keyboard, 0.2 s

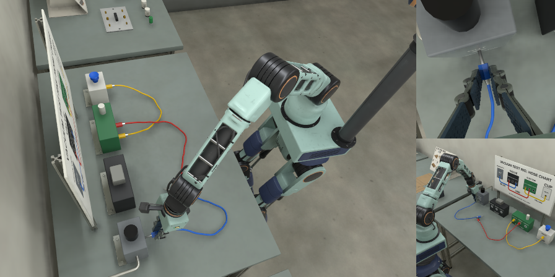R -31 994 302, -24 97 -9, -35 0 94, 16. Camera 1061, 11 82 56, 99 -13 0

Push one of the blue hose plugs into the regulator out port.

> a4 s1 x16
